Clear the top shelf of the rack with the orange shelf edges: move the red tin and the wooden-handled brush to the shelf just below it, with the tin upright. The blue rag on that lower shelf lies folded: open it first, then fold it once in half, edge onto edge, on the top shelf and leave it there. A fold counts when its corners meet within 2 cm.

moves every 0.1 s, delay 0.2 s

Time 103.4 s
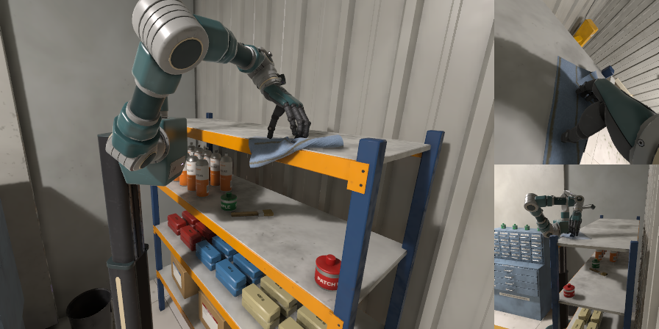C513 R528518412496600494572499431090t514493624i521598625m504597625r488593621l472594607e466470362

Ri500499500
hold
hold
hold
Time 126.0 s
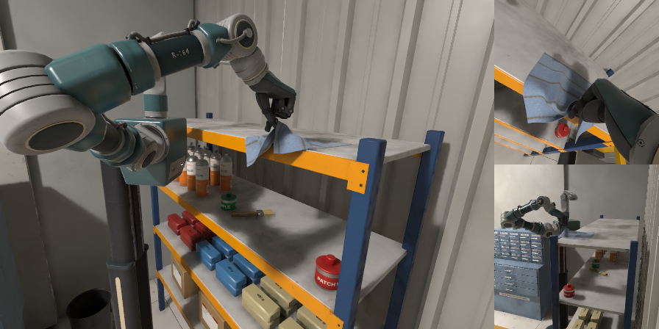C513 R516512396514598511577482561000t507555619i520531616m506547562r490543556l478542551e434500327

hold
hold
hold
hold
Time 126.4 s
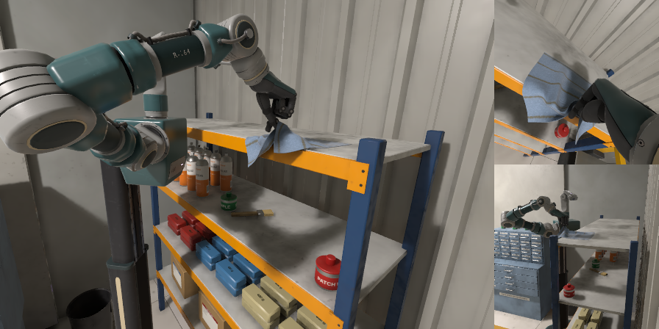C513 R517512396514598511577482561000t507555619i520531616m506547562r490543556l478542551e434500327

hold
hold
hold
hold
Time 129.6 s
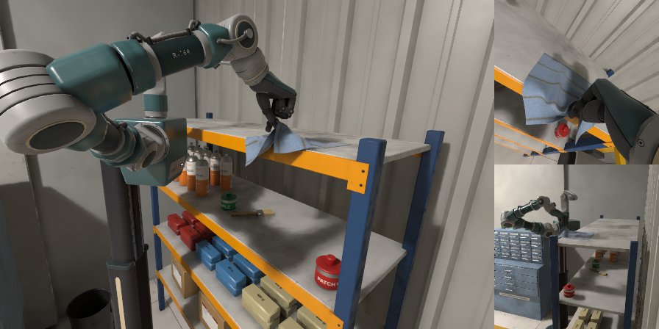C513 R517512396514598511577482561000t507555619i520531617m506547563r490543556l478542551e434500327

Ri496523507r500499508
Rt507486504r500499505
Rm500500503r500500502l500500502
Ri499506502r500500501l500500502
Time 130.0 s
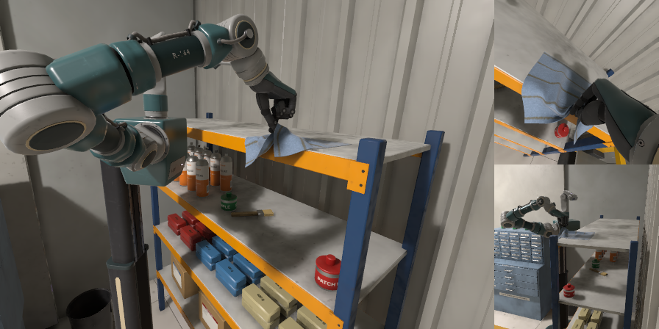C513 R517512396514598511577482561000t507544622i518546622m506543572r490540564l479540556e434500327

Rt502496500i500504501
Rl500500502
R498500501
Ri499501500
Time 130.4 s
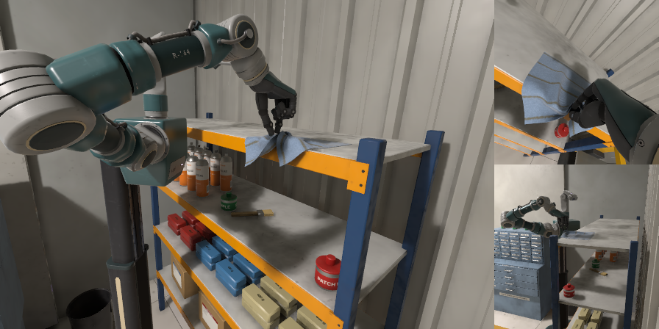C513 R517512396514598511577482561000t515536625i516557625m506543574r490540566l479540558e434500327

R498499502t500497500i499504500l500499501
R498499502
hold
Ri500501500
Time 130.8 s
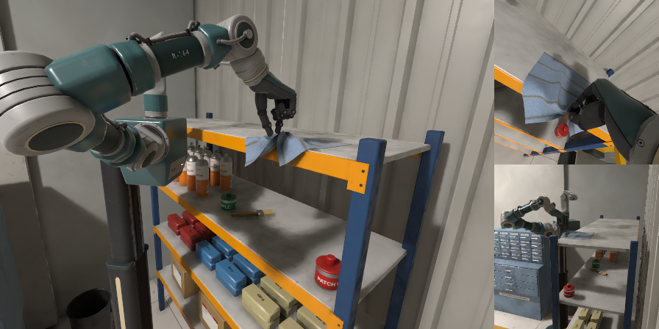C513 R516512396514598511577482561004t515533624i515561625m506543574r490540566l478539560e434500327

Rt500497500i500503500
Rt500497500
R498499501
hold
Rt500497500i499504500
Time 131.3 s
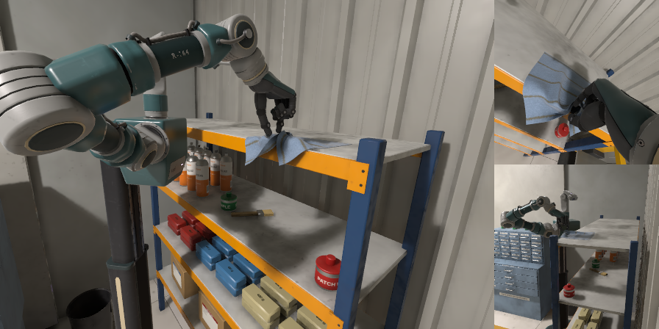C513 R516512396514598511577482561009t515529624i516564625m506543574r490540566l478539560e434501327

Rt500497500
hold
Ri500501500
Rt500497500i500503500
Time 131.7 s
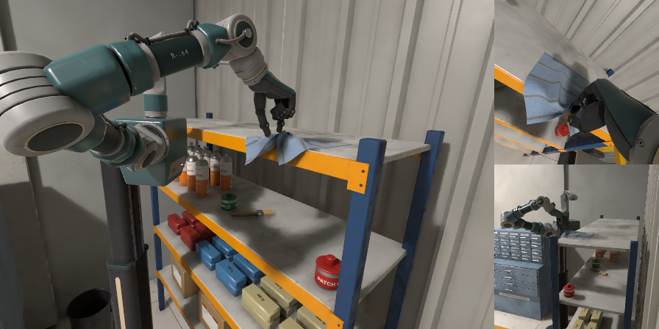C513 R516512395514598511577482561014t515527624i515567625m506543574r490540566l478539560e434501327

Rt500497500
R498499501t500497500i500503500
R498498501499500501500t500496500i500504500
Ri500503500
R499498502t501495500i500505500
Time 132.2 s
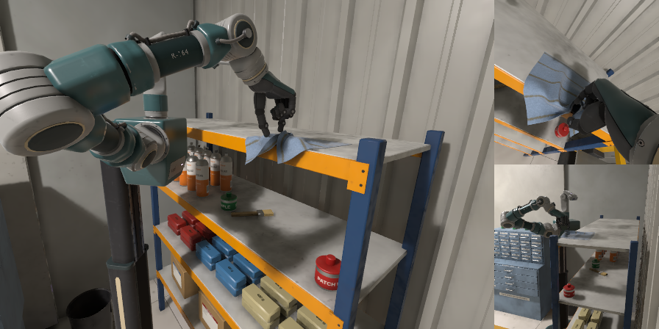C513 R516512395514598511577482561019t515523624i515571625m506543574r490540566l478539560e434501327

R499496502t501497500i500502500
R499493502499500501500t500495500i500505500
R499491503t500497500i500502500
R500489503498500502500t500494500i500506500
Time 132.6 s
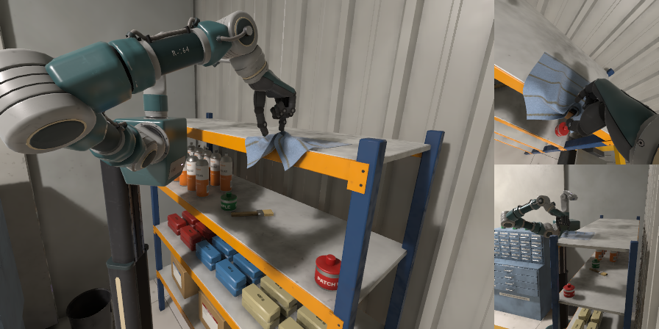C513 R516511395513599510577484562025t515519624i515575626m506543574r490540566l478539560e434500327

R500488503498500502500t500497500i500502500
R500487503498500502500t500494500i500506500
R500488503498500502500t500498500i500502500
R500488503498500502500t500493500i500507500e503489505
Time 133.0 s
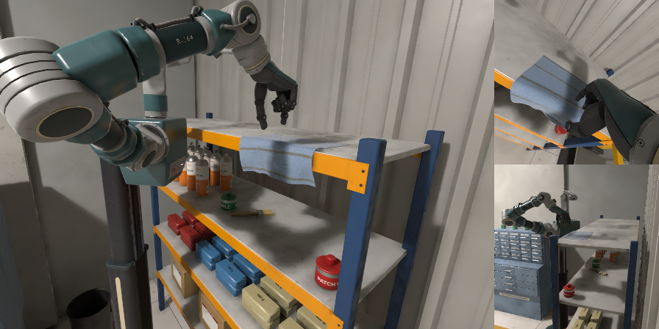C513 R516506396510599508578487562033t515513624i515580626m506543574r490540566l478539560e437495330

R500490503499500502500e502490505
R499494502
hold
hold
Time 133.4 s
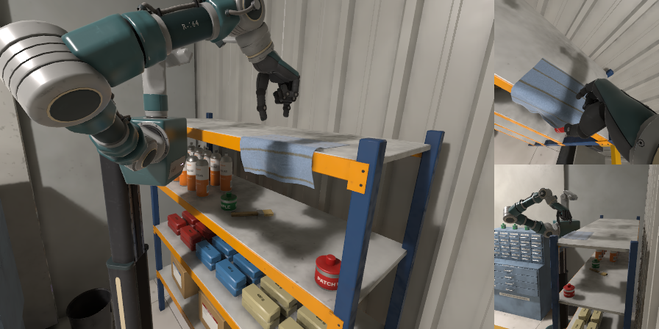C513 R517502396507600506578491562042t515508624i515586626m506543574r490540566l478539560e438491331

hold
hold
hold
hold
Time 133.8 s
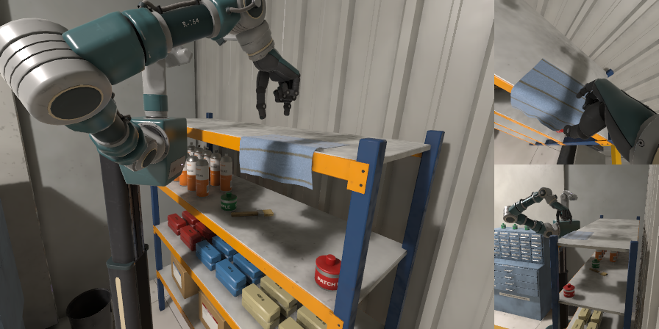C513 R517502396507600506578491562044t515506624i515587626m506543574r490540566l478539560e438491332

R499499501
hold
hold
hold
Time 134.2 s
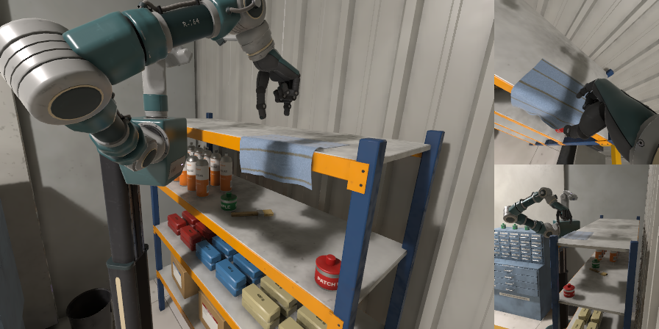C513 R517502396507600506578491562044t515506624i515587626m506543574r490540566l478539560e438491332

hold
hold
hold
hold
